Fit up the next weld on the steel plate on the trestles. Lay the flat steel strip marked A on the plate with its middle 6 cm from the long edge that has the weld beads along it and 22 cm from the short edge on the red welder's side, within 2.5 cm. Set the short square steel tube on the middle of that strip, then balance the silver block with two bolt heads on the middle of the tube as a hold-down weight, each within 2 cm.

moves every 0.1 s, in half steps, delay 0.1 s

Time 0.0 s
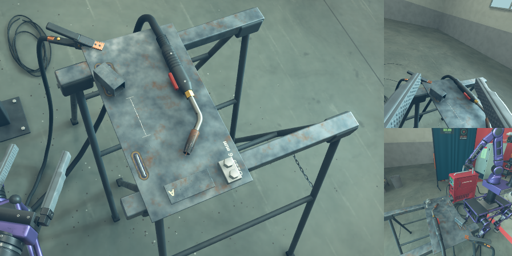C564 R461654310516512598597481486080e396579255

hold
R503502500
R512506501499502502500
R526514503497508508500
R543526503494512513500
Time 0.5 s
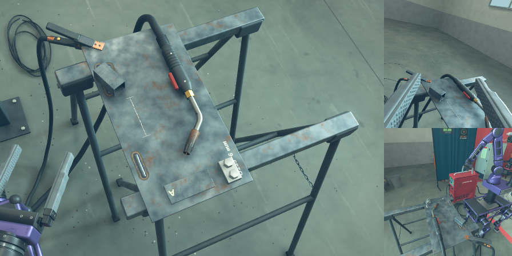C564 R463655310518512598597482485080e397579255

R560540504494516518500e539514515
R575554505491520521500e550518524
R583568507489524524500e552522531
R593580505486530527500e557526537
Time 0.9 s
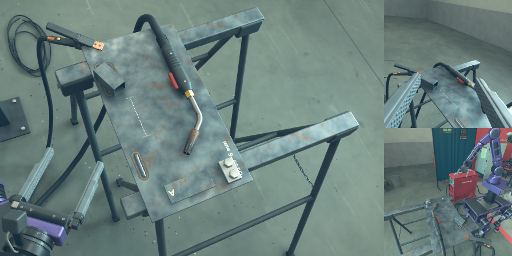C564 R477664311527520594596494473080e404581257

R599592507484534530500e557530550
R597600506481536531500e556536562
R596606504478538528500e550542572
R592604503475538526500e541544583
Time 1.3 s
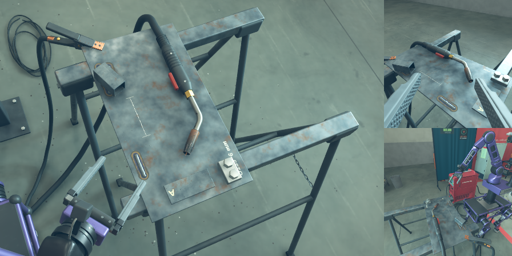C564 R498684313542538582587511451080e417588267

R584598503475540521500e532548589
R579590504476540517500e522550594
R570576505477538513500e511552596
R562560508478534508500e500550594
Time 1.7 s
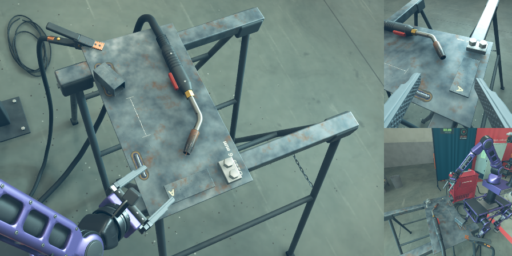C564 R515704314554558561568513428080e426599285

R553544514482532504500e490548587
R546530516484528498500e484544579
R536520519488524496500e481538569
R529510518491520495500e481532556
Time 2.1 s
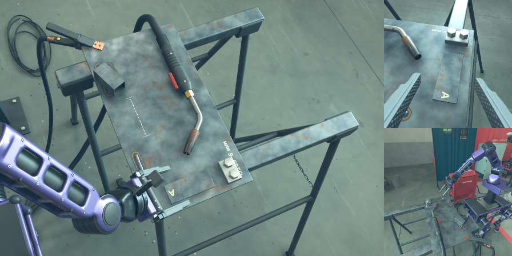C564 R526713317563566541551505414080e425609303

R520506516492514497500e484526543
R513502510495508496500e488518529
R506500505e493510515
R502500501498502499500
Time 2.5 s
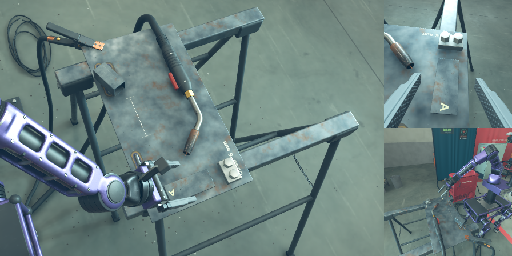C564 R530714320568566533543500410080e422615312

R500500500
hold
hold
hold
R508516503
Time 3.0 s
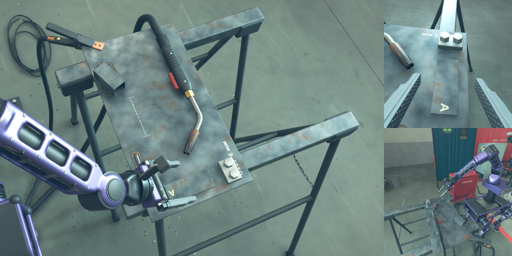C564 R530714320568566532543500410080e422615313

R515534507
R521552512
R524558514
R519548512
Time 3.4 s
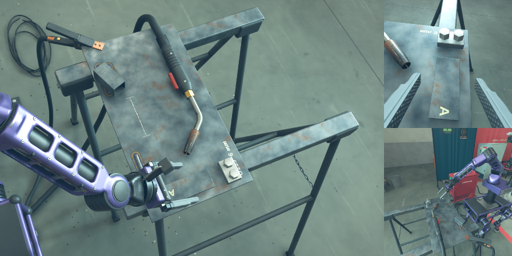C564 R533721321568566532543500410080e425621315

R511532506502500501500
R506518505
R506514502
hold
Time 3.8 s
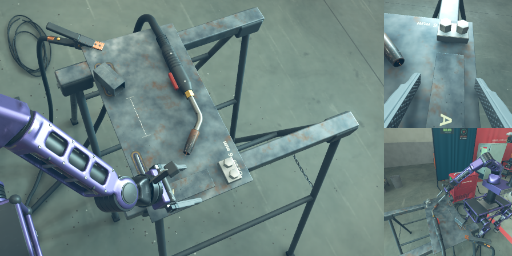C564 R536729323568566533543501410080e429628316

hold
R500500500500500500460
R500500500500500500460
R500500500498500499460
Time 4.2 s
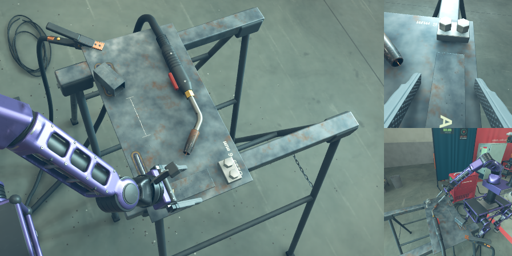C564 R536729323568566533543501410072e429629316

R500500500498500499460
R500500500500500500490
R500500500500500500490
R500498500500500500490
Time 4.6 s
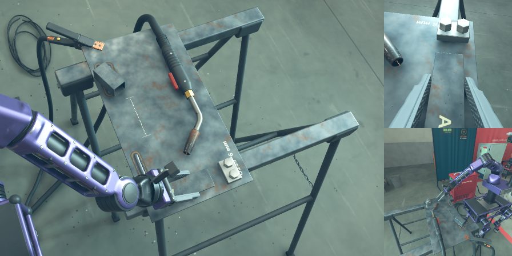C564 R536729323568566532543500410049e429629316

R500486500
R498470503
R490452510e478464495
R481444518e470456496
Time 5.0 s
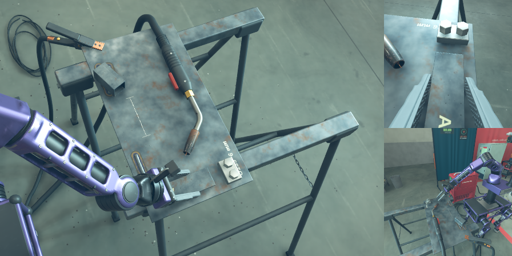C564 R536726323568566532543500410049e428626316

R481452521e471460498
R484468518
R490486510
hold
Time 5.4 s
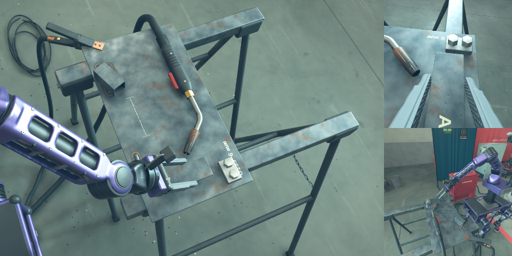C564 R532717327568566532543500410049e423618315

hold
hold
R487500513
R472500529
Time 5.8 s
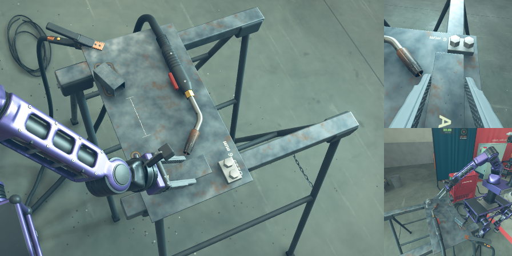C564 R532716327568566532543500410049e422618315

R454498548
R441498558
R431500568
R430502569
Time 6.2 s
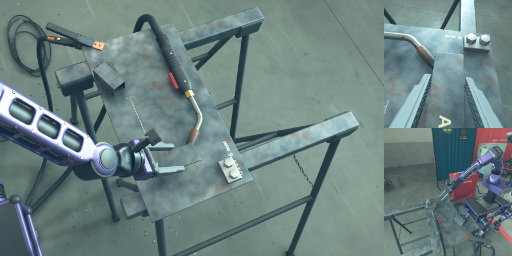C564 R523717337568566533543500410049e414616320

R430508572
R435518566
R452538548
R471550530e466558547
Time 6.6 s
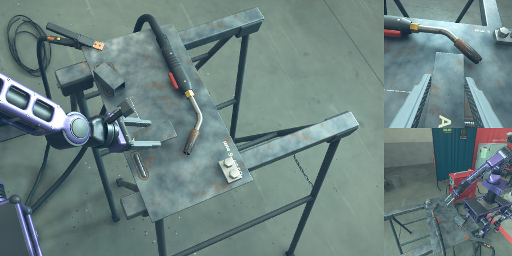C564 R508719352568566532543500410049e401617328

R489544514e476558540
R495530503
R498518499
R500512500
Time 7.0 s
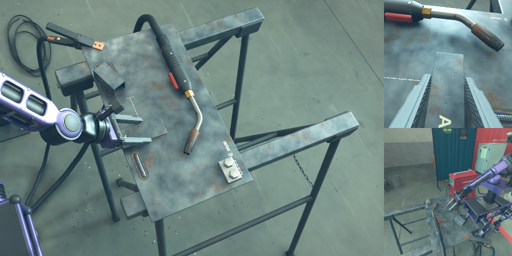C564 R505728356568566532543500410049e396627336

hold
hold
R498500499
hold
hold
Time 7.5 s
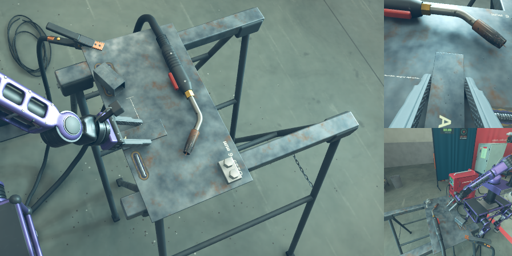C564 R504730356568566533543501410049e396629337

hold
R500502500500500500517
hold
hold
hold
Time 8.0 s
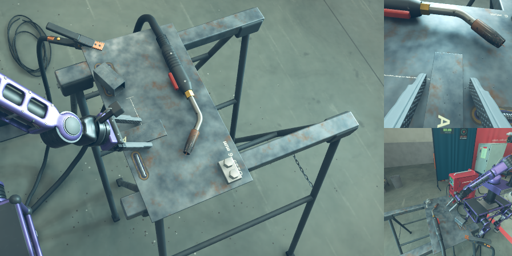C564 R505730356568566532543501410066e396629337

R494492501498498499514
R487474497498496499500
R482462501500488500500
R479462507500476500500
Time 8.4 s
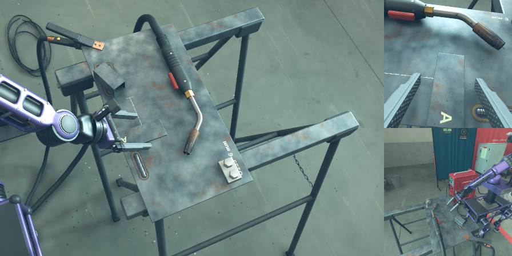C564 R502726356567566534545500411080e394627336

R480472515500468500500
R483482522500464500500
R486490524500462503500
R486494524500462503500e530494485
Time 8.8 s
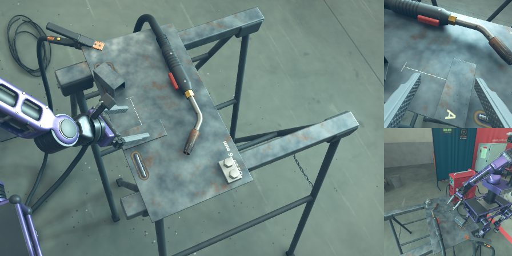C564 R498721359557566549565500424080e396620332

R486494524502462501500
R485494526500462500500
R487492526500462500500
R487494526502462501500
